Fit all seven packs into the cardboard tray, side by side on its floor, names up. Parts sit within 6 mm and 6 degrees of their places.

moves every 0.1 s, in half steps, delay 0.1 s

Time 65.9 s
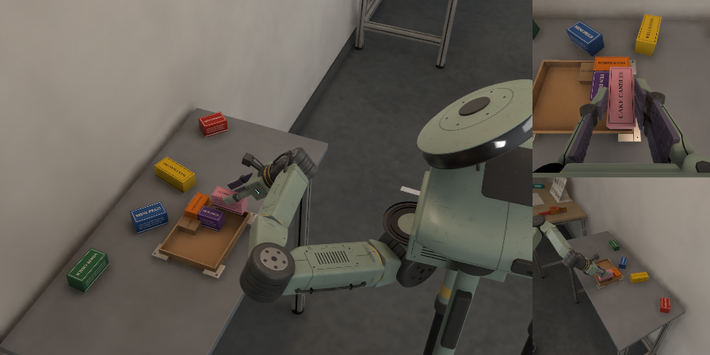C542 R476824586432567530540500591036e498776480

R500522498
R500526498e498504504
R500526498
R500524500
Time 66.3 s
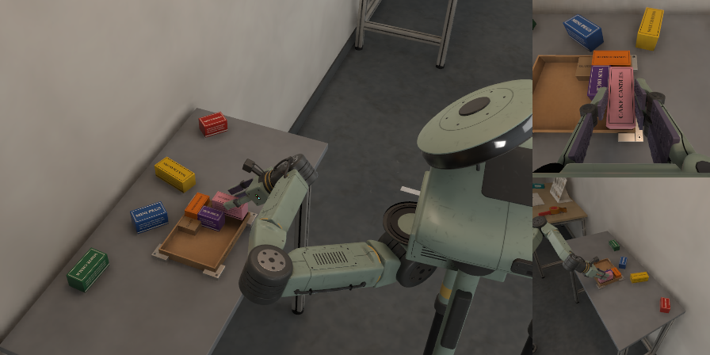C542 R476829586432567530540500591036e497777480

R500524500
R500522500
R500516500
R500512500
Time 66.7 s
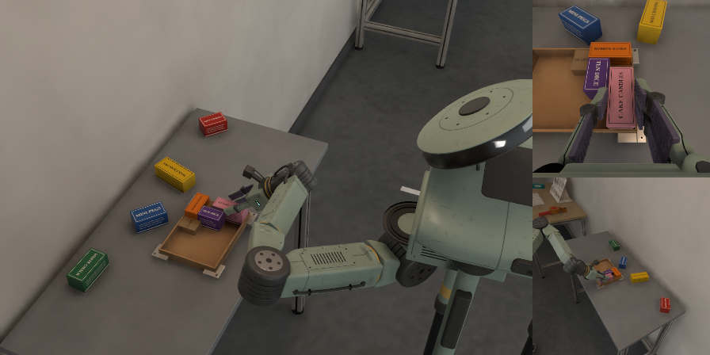C542 R476834586432567530540500591036e496780481

hold
hold
R500502500500500500514
R500502500500500500510
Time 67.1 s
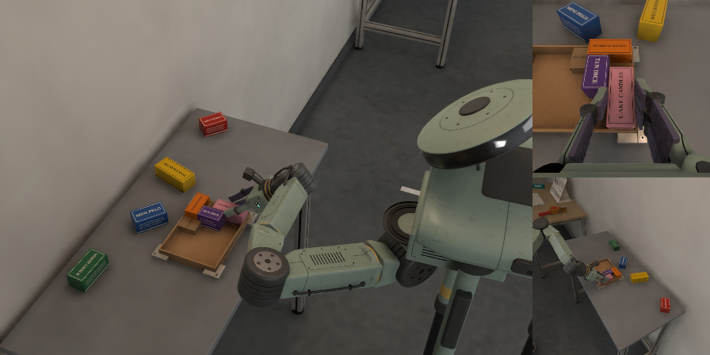C542 R476835586432567530540500591036e496781481

hold
hold
R498494502
R491474509
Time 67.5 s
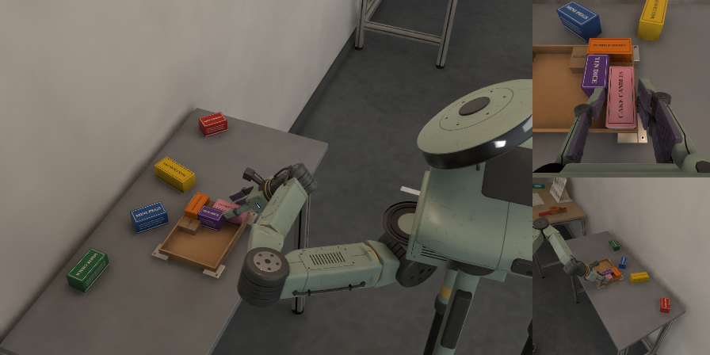C542 R476835586432567530540500591046e496781481

R478454520500502500517
R457452542500508500500
R435462564500512502500
R418478579500514502500e486500545
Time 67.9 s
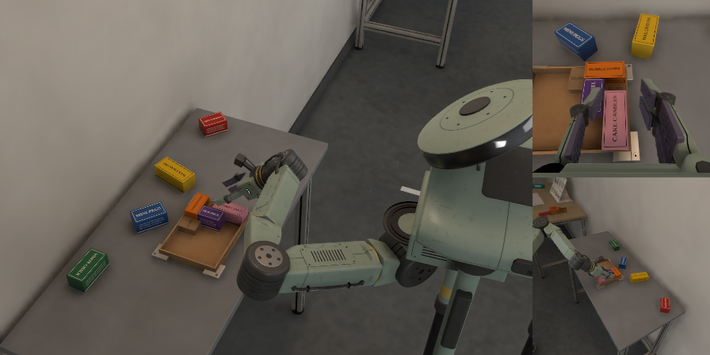C542 R469827593433567533544500590057e496778483

R411490588500516502500
R411496588502516502500
R411500586502516502500
R414506583502516504500
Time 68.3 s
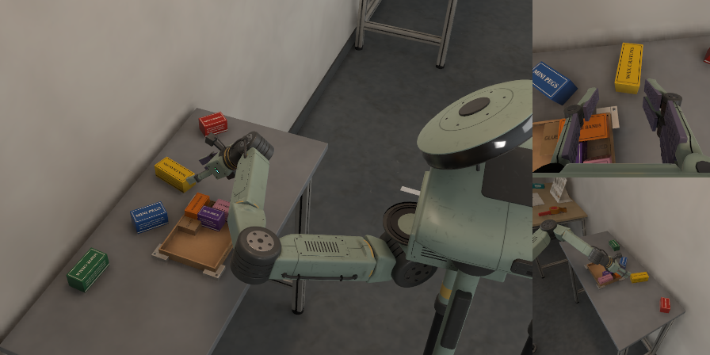C542 R450824611437566540553500585063e492780495

R424510574502514504500
R440518555502510502500
R459522537502506502500
R481516518502504502500
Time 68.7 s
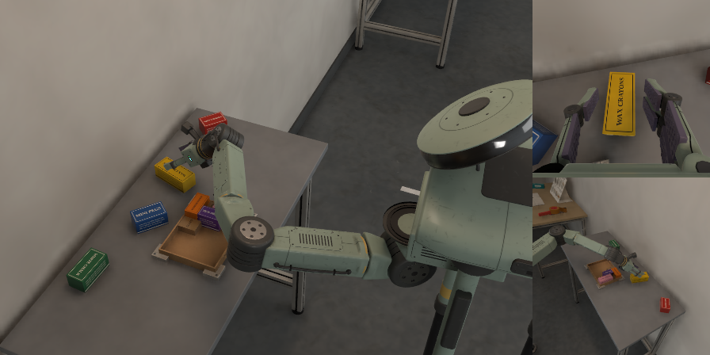C542 R435826625440566545560501580063e489786508

hold
hold
R500502500
hold
